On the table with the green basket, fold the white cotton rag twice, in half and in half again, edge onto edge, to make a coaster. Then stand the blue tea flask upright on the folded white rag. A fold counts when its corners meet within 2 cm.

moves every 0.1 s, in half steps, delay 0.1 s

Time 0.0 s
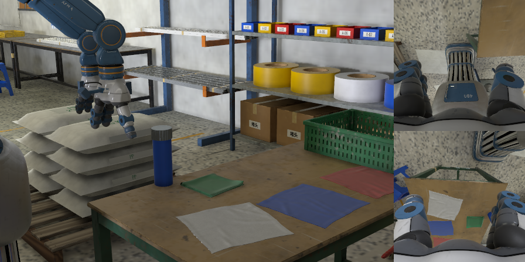C515 R447580567500600500437500578114t500428616i515570617m485570617e386482552 L415594672500600500563500422115t500572616i515429617m485429617e356493655

hold
R506508506500508500500t500501500i500499500m500499500
R519522515500520500500t500504502i500497501m500497501
R529532522500530500500t500501500i500498500m500498500 L500500500
R533536524500536500500t500503500i500498500m500498500
R534536526500536500500t500505502i500496502m500496502
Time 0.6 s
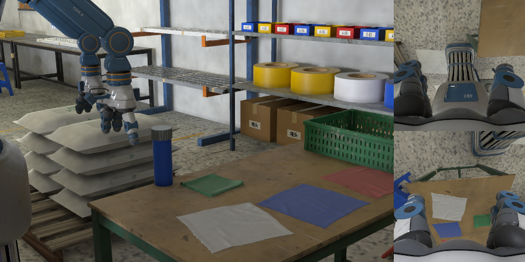C515 R452586571500600500452500588114t500431617i515568618m485568618e392483554 L415594672500600500563500422115t500572616i515429617m485429617e356493655

R534536526500536500500t500501499i500499499m500499499
R534536526500536498500t500503499i500497499m500497499
R534538526500536498500i500497499m500497499
R534538526500536500500t500503499i500497499m500497499
R534536526500536500500t500504500i500496500m500496500
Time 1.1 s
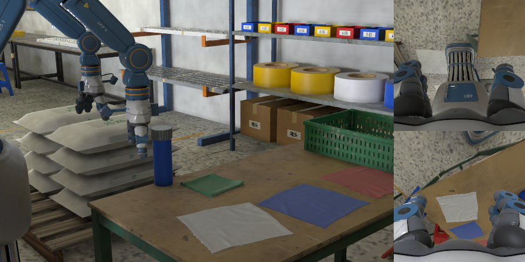C515 R461595577500600500482500598107t500435616i515564618m485564618e405490560 L415594672500600500563500422115t500572616i515429617m485429617e356493655

R533536524500538498500t500504500i500496500m500496500
R533538524500536498500t500505500i500495500m500495500
R534538526502536500500
R534536526502536500500t500504500i500495500m500495500
R534536526500536498500t500504500i500496500m500496500
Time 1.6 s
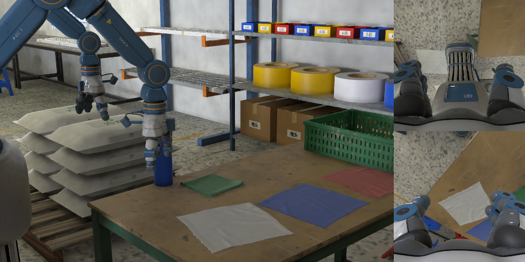C515 R471606584499600500517500599095t500441616i515558618m485558618e417498567 L415594672500600500563500422115t500572616i515429617m485429617e356493655

R534538526500536498500t500505500i500495500m500495500
R532538526500536500500t500505500i500495500m500495500
R533536524500536500500t500504500i500495500m500495500
R533536524500536500500t500504500i500495500m500495500
R532536526500536498500t500505500i500495500m500495500
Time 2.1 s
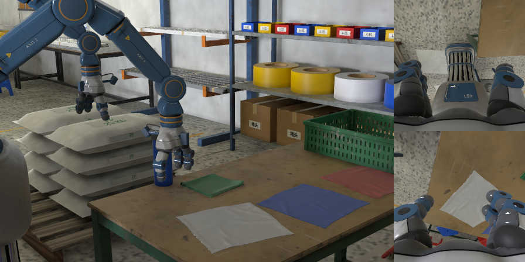C515 R481617592499600500553500585082t500447616i515551617m485551617e427508576 L415594672500600500563500422115t500572616i515429617m485429617e356493655

R532538526500536498500t500509500i500495500m500495500
R531538524500536500500t500505500i500495500m500495500
R531540524500532500500t500504500i500495500m500495500
R534542526500524498500t500505500i500495500m500495500
R534544526502520498500i500495500m500495500
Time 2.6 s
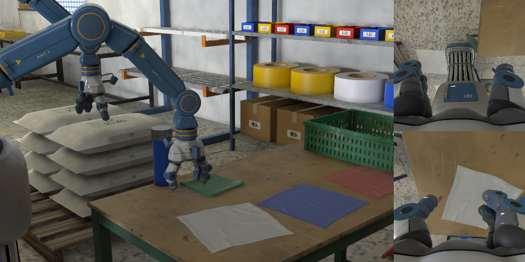C515 R490629599499600500578501563068t500454616i515545617m485545617e434521585 L415594672500600500563500422115t500572616i515429617m485429617e356493655

R534546526502520498500t500505500i500495500m500495500
R534546526500522500500t500505500i500495500m500495500
R533546524500520500500t500505500i500494500m500494500
R529542522500518498500t500505500i500495500m500495500
R525536519500516498500t500506500i500495500m500495500
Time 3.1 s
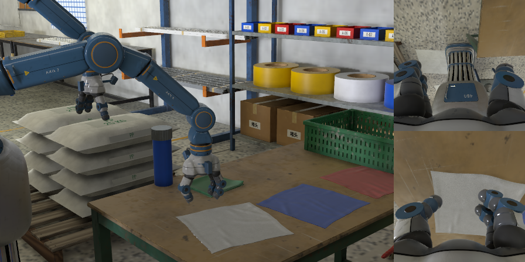C515 R500642606499600500589501546054t500461616i515538618m485538618e439539591 L415594672500600500563500422115t500572616i515429617m485429617e356493655

R517522513502510500500t500506500i500495500m500495500
R506508506500504500500t500502499i500498499m500498499
R500500500t500506498i500495499m500495499
Rt500501500i500497500m500497500
Rt500504499i500497500m500497500
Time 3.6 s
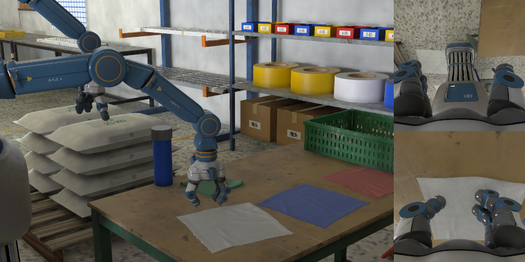C515 R503646609500600500592500540042t500468615i515533617m485533617e440548594 L415594672500600500563500422115t500572616i515429617m485429617e356493655

Rt500508498i500494499m500494499
R500504500t500499500i500499500m500499500 L500502500500502500500t500498500i500503500m500503500
R500520500t500497501i500501500m500501500 L500510500500512500500t500497501i500502501m500502501
R500534498 L500520502500524500500t500493503i500506502m500506502
R500530498 L500524504500528500500t500496500i500503500m500503500
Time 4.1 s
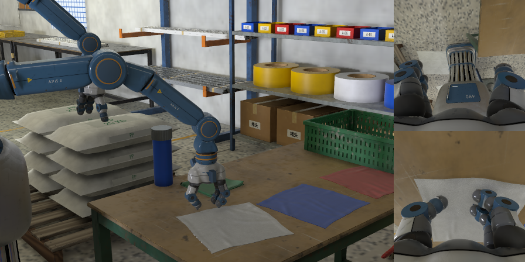C515 R503648609500600500591500540037t500470615i515530617m485530617e441550594 L415595672500600500559500420115t500570616i515431618m485431618e356493655

R498522500 L500524504500526500500t500497501i500502501m500502501
R490514501 L500522502500526500500t500492503i500506502m500506502
R480510497500496500500 L500522502500528500500t500499499i500502499m500502499
R464504494500490500500 L500524502500528500500
R449502493500488500500 L500524504500526500500t500499497i500502498m500502498
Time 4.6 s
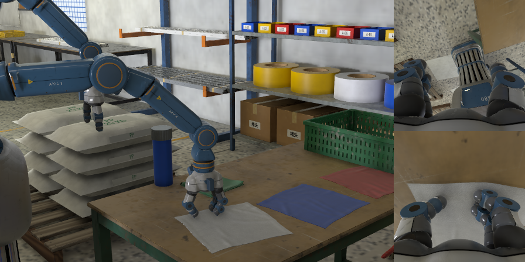C515 R500653608500600500590500543040t500468616i515531617m485531617e441552594 L415603673500600500533500406103t500563618i515438619m485438619e359497659

R441502491502488500500 L500524504500526500500t500499498
R441502491502486500500 L500524504500526498500t500495499i500505499m500505499
R442502495500486500500 L500524502500526498500
R442502499500486500500t500498501 L500522502500528500500t500496500i500504500m500504500
R442502505500488500500 L500522504500528500500t500495500i500505500m500505500
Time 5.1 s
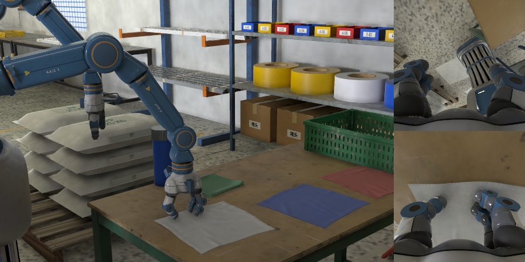C515 R485653607500600500584500554040t500469615i515531617m485531617e439539593 L416610674500600500508500400095t500559616i515442617m485442617e362500662

R443504513500488500500t500497501 L502524502500526500500i500505500m500505500
R443504521500492500500 L502524502500526500500t500495500i500505500m500505500
R444504529500496500500 L502522502500528500500t500495500i500505500m500505500
R448504535500496500500 L502522502500528500500t500495500i500505500m500505500
R452504539 L504522500500526500500t500495500i500505500m500505500
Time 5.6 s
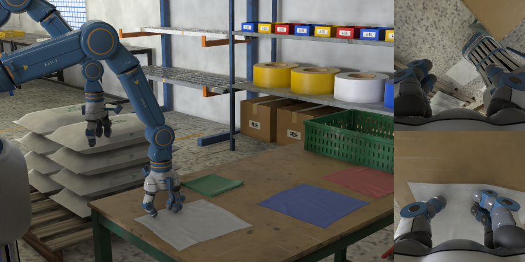C515 R470653612500600500580500560041t500468616i515531617m485531617e435531598 L416616675500600500482500402082t500553616i515449617m485449617e364504666

R452504541500498500500 L504520500500526500500t500495500i500505500m500505500
R454504543500498500500 L504520500500526500500t500495500i500505500m500505500
R455504545502496500500 L506518498500526498500t500495500i500505500m500505500
R454504543 L506518498500526500500t500495500i500505500m500505500
R454504543500498500500 L506518496500528500500t500495500i500505500m500505500
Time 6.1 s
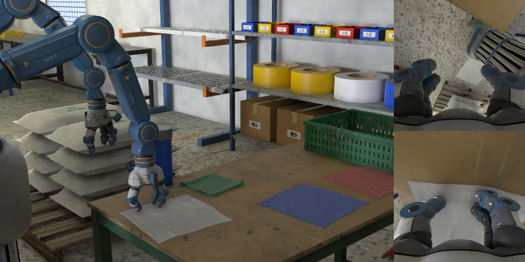C515 R458653624500600500578500563041t500467616i515531617m485531617e430528607 L418622674500600500457500410069t500546616i515455617m485455617e367509668

R456502541500498500500 L508518494500528500500t500495500i500505500m500505500
R464494534500498500500 L508516496500526500500t500495500i500505500m500505500
R477482523t500499501 L510518491500522500500t500495500i500505500m500505500
R492470508t500501500 L519528483500516500500t500495500i500505500m500505500
R506464494502500500500 L531536474500510500500i500502500m500502500
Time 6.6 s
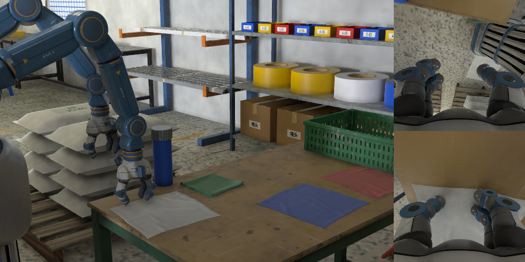C515 R449651633500600500577500564043t500466617i515531617m485531617e424526616 L420627672500600500437500422056t500540616i515461617m485461617e370513670

R533476474 L540534464500508500500t500491498i500507499m500507499
R556488457 L547530455500508498500t500499500i500502500m500502500
R571496444 L553528451500506498500t500496499i500504499m500504499
R578500437 L553524449500506500500t500500501i500502500m500502500
R582500435 L553522447500508500500t500498500
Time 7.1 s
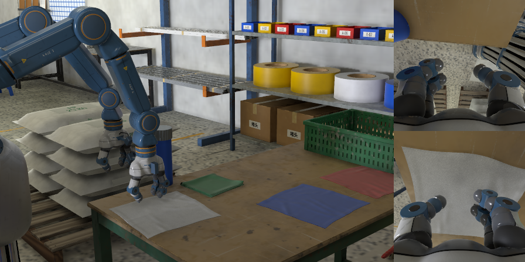C515 R462646622500600500577500564041t500467616i515531617m485531617e428523606 L433637661500600500431500427045t500534615i515466617m485466617e379525664

R580498435 L555522445500508498500t500496499i500503499m500503499
R575498439 L555524447500508498500t500499500i500501500m500501500
R567500446 L555524447502508500500t500497499i500502500m500502500
R550500461 L553522447500508500500t500500501i500500501m500500501
R533500474 L549520451500506498500t500497500i500502500m500502500
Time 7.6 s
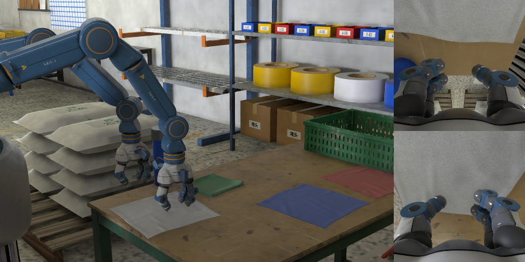C515 R481646607500600500577500564041t500467616i515531617m485531617e436530592 L446642647500600500426500432041t500532615i515468617m485468617e386540653

R515498489 L538516464500504498500t500502500i500500501m500500501
L525512474500504500500t500502500
L511506487
R498500500
L500498500
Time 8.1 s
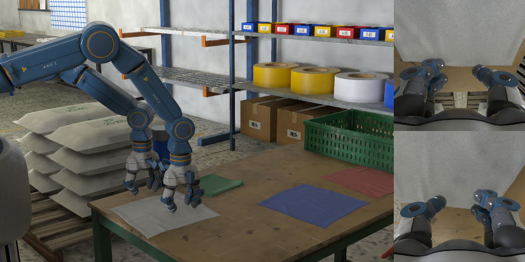C515 R485646603500600500577500564041t500467616i515531617m485531617e438532589 L455647638499600500424500436042t500532616i515468618m485468618e389554646

Li500500499m500500499
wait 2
R499506488500504500500 L506506494500506500500
R496518470500514500500 L515518483500514500500
R496524464500516500500 L517524481500514500500
R496522472500512500500 L513522485500512500500
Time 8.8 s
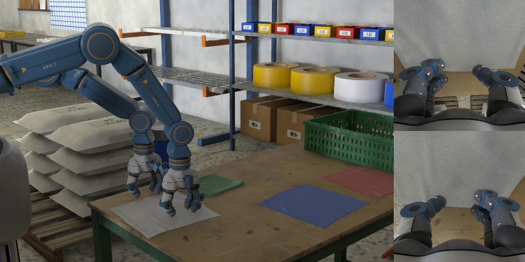C515 R485649599500600500581500559041t500467616i515531617m485531617e438533588 L457649636499600500420500441042t500533616i515469617m485469617e389558644

R497520486 L506520492
R498520496 L500522498
R500514498 L500516500500500498500
hold
R500506500
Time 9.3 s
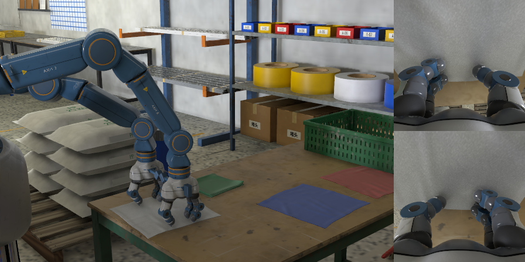C515 R484653597500600500583500556041t500467616i515531617m485531617e440537586 L459653635500600500417500444041t500532615i515469617m485469617e388568641

Lt500498500i500502500m500502500
Rt500501500 Lt500496499i500504499m500504499
Rt500502499m500499500 Lt500492498i500506499m500506499
Rt500505498i500497499m500497499 Lt500491497i500508498m500508498
Rt500507498i500495499m500495499 Lt500493498
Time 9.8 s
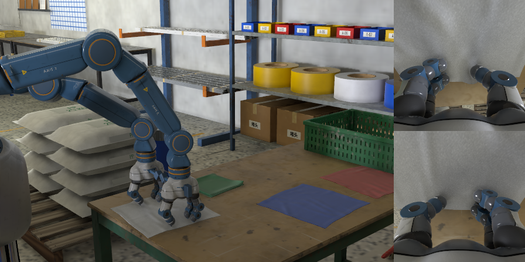C515 R484653597500600500583500556040t500468615i515531617m485531617e440537587 L459654635500600500417500444033t500527614i515472616m485472616e388568642

Rt500507498i500494499m500495499 L500504500t500497500i500503500m500503500
Rm500496499 Lt500501502i500500501m500500501
Rt500502500
Rt500500501i500499500m500499500 Lt500503502
Rt500499502i500501501m500500501 Li500499501m500499501
R500502500t500497501m500501501 Lt500504502i500498501m500498501
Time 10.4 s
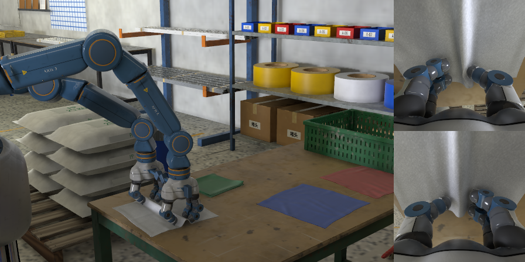C515 R484654597500600500583500556027t500476614i515526616m485526616e440537587 L459654635500600500417500444025t500523614i515476616m485476616e388568641

Rt500495502i500503501m500502501 Lt500506502i500496501m500496501
Rt500494502m500503501 Lt500507502i500495501m500495501
Ri500503501 Lt500507502
Rt500494502m500503501 Lt500506502i500496501m500496501
Rt500498501i500501500m500501501 Li500498501m500498501
Rt500497501i500500501 L498508500
R500506498t500498501m500501500 Lt500503501
Rt500502499i500497499m500498499 Lt500498499i500503499m500503499
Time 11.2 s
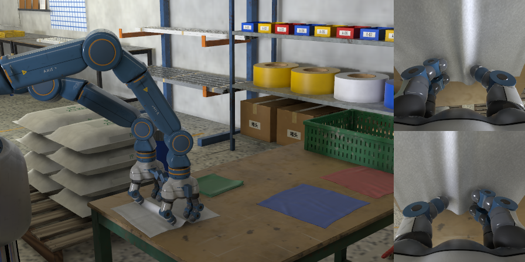C515 R484653597500600500583500556034t500472615i515528617m485528617e440537587 L459653635500600500417500444034t500528615i515472617m485472617e388568642

R500508498t500506498i500494498m500495498 Lt500494498i500506498m500506498
Rt500508497i500493497m500493498 Lt500492497i500507497m500507497
Ri500495498 L500508500m500505498
Rt500505499i500495499m500495499 Lt500495499i500505499m500505499
hold
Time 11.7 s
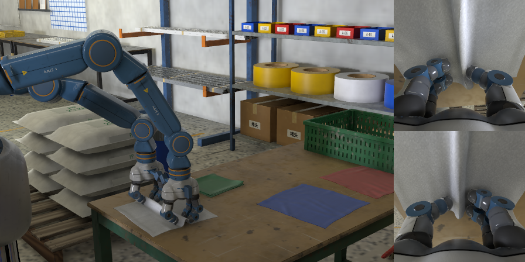C515 R484654597500600500583500556020t500479612i515522615m485522615e440537586 L459654635500600500417500444021t500521612i515478615m485478615e388569641

Ri500498500m500499500 Li500502500m500502500
Rt500502500i500498500m500498500 L498504500t500498500i500503500m500503500
Rt500500501m500499501 Li500502500m500502500
Rt500503499i500497499m500497499 Lt500497500i500503500m500503500
L500504500
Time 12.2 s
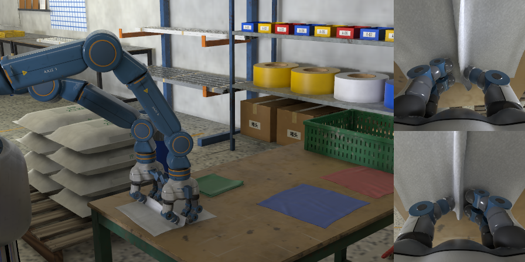C515 R484654597500600500583500556014t500482612i515519615m485519615e440537586 L459654635500600500417500444013t500517612i515482614m485482614e388568641

Rt500504499i500497499m500497499 Lt500497499i500503499m500503499
R500502500i500497499 Li500503499m500503499
Rm500497500 Lt500498500i500502500m500502500
Rt500502500i500498500 Li500502500
Ri500498500m500498500 Lt500498500m500501500
Rt500502500i500498500m500498500 Li500502500m500502500
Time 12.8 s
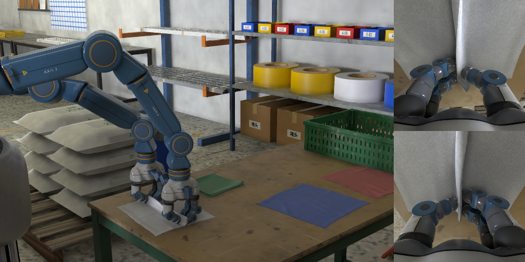C515 R484655597500600500583500556005t500487611i515514614m485514614e440538586 L459654635500600500417500444004t500513611i515486614m485486614e388569641

Ri500498500m500498500 Lt500498500
Rt500502500i500498500 Lm500502500
Ri500498500m500498500 Li500501500
R500502500t500502500i500498500 L498504500t500499500i500502500m500502500
Ri500498500m500498500 Lt500499500
Ri500498500 Lt500499500
Rt500501500m500498500 Lt500499500i500501500m500501500
Rt500502500i500498500 Lt500499500
L498502500i500501500
R500488500t500502499 L498490500t500499500m500501500
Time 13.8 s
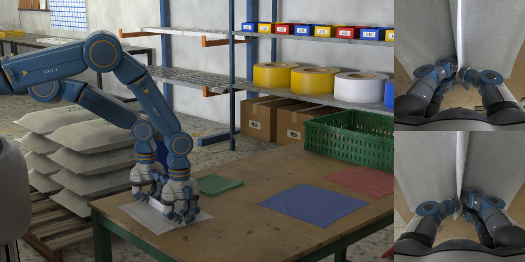C515 R484655597500600500583500556000t500491611i515510613m485510613e440538587 L459655635500600500417500444000t500509610i515490613m485490613e388569641

R500470500i500498499m500498499 L500472500
R500458500t500502499 L500458500i500501500
R498456498 L498454498t500499500m500501500
R498468498 L498466500
Ri500498499 L500486500
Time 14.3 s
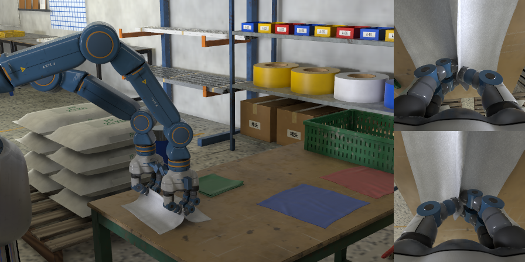C515 R484647597500600500583500556000t500491611i515509614m485509613e438531586 L459647635500600500417500444000t500509611i515491613m485491613e389560643

Lt500498499i500502499m500502499
R500500500
hold
L498500500
R500512500 L498512500
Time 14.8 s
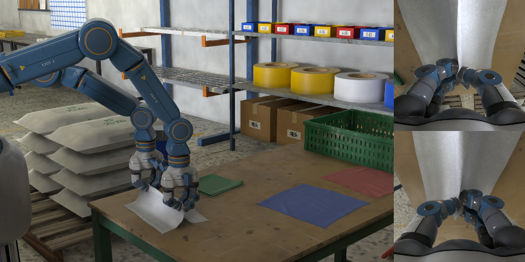C515 R484645597500600500583500556000t500492611i515509614m485509613e438530586 L459645635500600500417500444000t500508611i515491613m485491613e389558643

R500526500 L500526500
R500532498 L500532500
R500528498m500498500 L500528500
R500518500 L500518500
hold
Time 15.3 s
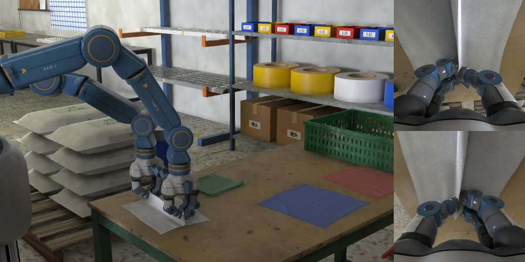C515 R484651597500600500583500556000t500492611i515509614m485509613e439535586 L459651635500600500417500444000t500508611i515491613m485491613e389565642

Rt500500501i500499500m501500500 Lt500500501i500500501m500500501
Rt500495503i500504502m500504502 Lt500505503i500496502m500496502
Rt500489504i500509503m500510503 Lt500511505i500491504m500491504
Rt500489504i500510503m500510503 Lt500511504i500491503m500490503
hold
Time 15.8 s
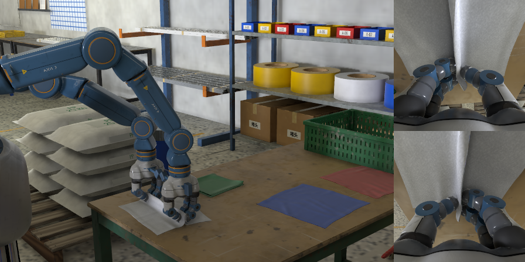C515 R484652597500600500583500556005t500485614i515514616m485514616e439536586 L459652635500600500417500444005t500514614i515486616m485487616e388566642

Li500496501
hold
Rt500498500i500502500m500502500 Lt500502500i500498500m500498500
Rt500496500i500503500m500503500 Lt500504500i500496500m500497500
Rt500497500 Lt500503500
hold
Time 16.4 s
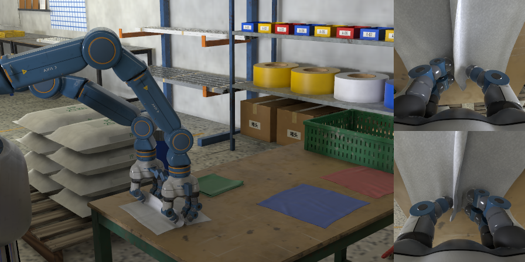C515 R484652597500600500583500556020t500478616i515521617m485520617e439536586 L459652635500600500417500444020t500522616i515480617m485480617e388566642

Rt500498500i500502500m500502500 Lt500502500i500498500m500498500
R498502500t500498500i500502500m500502500 L498502500t500502500i500498500m500498500
R498504500 L498504500
R500508500 L500508500
R500510500t500498500i500502500m500502500 L500512500t500502500i500498500m500498500
R498508498t500497500i500503500m500503500 Lt500504500i500497500m500497500
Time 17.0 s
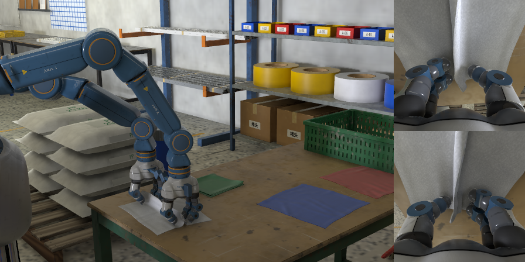C515 R484653597500600500583500556025t500475616i515523617m485523617e440536586 L459653635500600500417500444025t500524615i515477617m485477617e388567642

Rt500496500m500503500 L498510500m500496500
R500508500t500495500 Lt500505501i500497500
Rt500494501i500502500m500503500 Lt500506502i500495501m500495501
Rt500492502i500505501m500506501 Lt500508502i500493501m500493501
Rt500492502m500506501 Lt500509502m500493501
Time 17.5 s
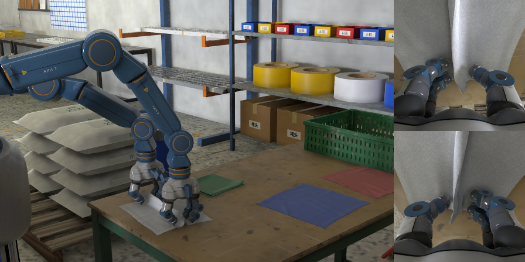C515 R485654597500600500583500556029t500473615i515525617m485525617e440537587 L459653635500600500417500444029t500526615i515474617m485475616e388568642

Rt500492502i500505501m500506501 Li500494501m500494501
Rt500492501i500505500m500506500 Lt500509501i500494500m500493501
Rt500491501i500507500m500507500 Lt500509501i500493500m500493501
Rt500492501 Lt500509501i500494500m500493501
Rt500490500i500508499m500508500 Lt500510501i500493500m500491501
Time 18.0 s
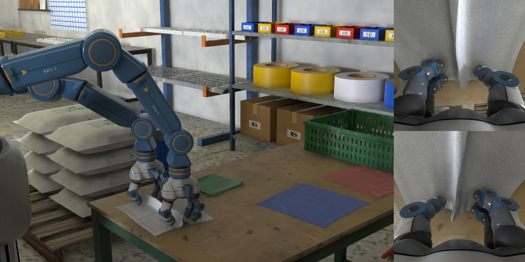C515 R485653597500600500583500556043t500466616i515531617m485532617e440537587 L459653635500600500417500444044t500534616i515467617m485468617e388568642

Rt500491500i500507499m500507500 Lt500509500i500493500m500491500
Rt500490500i500507500m500509500 Lt500509500i500492500m500490500
Rt500491500i500504501m500509500 Lt500509500i500496500m500490500
Rt500491500m500509500 Lt500508500i500496500m500490500
Rt500491500i500504501m500510500 Lt500508500i500495500m500489500
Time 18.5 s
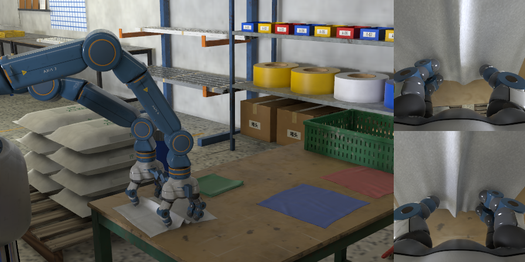C515 R485653597500600500583500556062t500456615i515540617m485541617e440537587 L459653635500600500417500444063t500545616i515459617m485459617e388568641

Ri500505501 Li500494500
Rt500495499i500502500 Lt500501500i500500501m500499500
Rt500505500i500497500m500496500 Lt500494500i500505500m500505500
Rt500512500i500493499m500490500 Lt500489499i500509499m500510500
Rt500517499i500490498m500486499 Lt500486498i500511498m500511499
